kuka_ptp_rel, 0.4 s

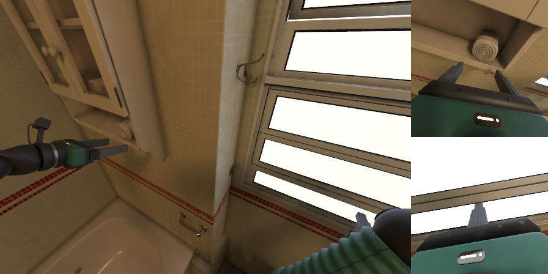R joints 111 25 -13 137 -57 -78 14, -1 -684 1359, 38 -92 -11, -92 -38 7, 0. L joints 39 36 71 71 15 47 -53, 627 -29 1595, 43 -80 -43, -87 -49 5, 88. Torso joints 906. Base. Head -35 34. Camera 103 -53 1912, 67 -48 -56, -58 -81 0

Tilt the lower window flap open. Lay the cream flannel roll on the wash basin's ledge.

R: PTP_REL {A1 0.41, A2 -2.70, A3 0.33, A4 -0.94, A5 4.10, A6 -1.03, A7 5.69}
L: PTP_REL {A1 -5.03, A2 3.03, A3 0.24, A4 -9.86, A5 -1.19, A6 4.86, A7 -1.90}
